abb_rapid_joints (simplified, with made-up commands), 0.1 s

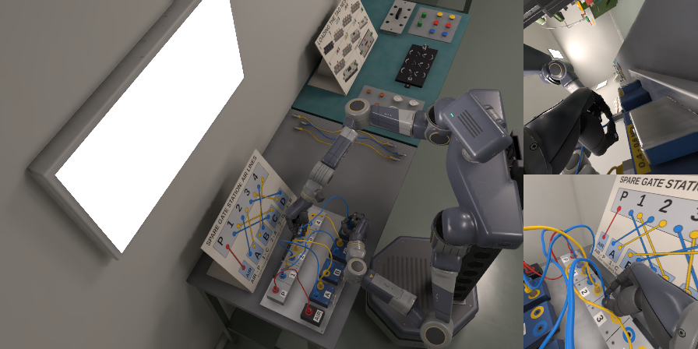R joints 13 80 -87 77 69 -44 65, 550 134 90, -18 53 -83, 96 28 -3, 0, tips 15 35 125, 17 56 126, 6 44 66, -10 42 59, -21 41 53. L joints 82 45 -100 107 -56 63 19, 381 45 86, 59 -78 -20, 79 61 -7, 0, tips 17 -35 107, 19 -55 108, 6 -45 63, -10 -43 56, -22 -41 50. Torso joints 543. Base. Camera 416 885 1633, 16 -53 -83, -98 -14 -11
T_ROB_R: MoveAbsJ [13.1,80.5,-87.5,77.2,69.1,-44.2,64.5], v10, fine, tool0;
T_ROB_R: g_MoveTo 0.0;
T_ROB_R: Set_thumb [15.3,35.3,125.0];
T_ROB_R: Set_index [16.8,56.1,126.1];
T_ROB_R: Set_middle [6.5,43.9,65.9];
T_ROB_R: Set_ring [-9.8,42.3,58.8];
T_ROB_R: Set_little [-21.2,41.2,53.2];
T_ROB_L: MoveAbsJ [81.6,44.9,-100.2,107.2,-55.9,63.4,19.1], v10, fine, tool0;
T_ROB_L: g_MoveTo 0.0;
T_ROB_L: Set_thumb [16.9,-35.2,106.6];
T_ROB_L: Set_index [18.7,-54.6,108.1];
T_ROB_L: Set_middle [6.3,-44.8,62.6];
T_ROB_L: Set_ring [-9.8,-42.6,55.5];
T_ROB_L: Set_little [-22.1,-41.5,50.4];
Set_torso [543.0];
Set_base [0.0,0.0,0.0];

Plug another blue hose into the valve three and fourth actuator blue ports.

T_ROB_R: MoveAbsJ [13.0,80.0,-87.7,76.8,68.9,-43.9,64.2], v40, fine, tool0;
T_ROB_R: Set_thumb [15.8,44.8,122.0];
T_ROB_R: Set_index [17.8,47.7,123.3];
T_ROB_R: Set_middle [6.5,43.8,66.0];
T_ROB_R: Set_ring [-9.9,42.4,58.8];
T_ROB_R: Set_little [-20.9,41.2,53.3];
T_ROB_L: MoveAbsJ [81.6,44.4,-100.7,106.0,-56.0,63.8,18.0], v50, fine, tool0;
T_ROB_L: Set_thumb [18.1,-42.4,103.3];
T_ROB_L: Set_index [19.8,-48.2,104.6];
T_ROB_L: Set_ring [-10.7,-42.4,55.7];
T_ROB_L: Set_little [-21.8,-41.5,50.3];
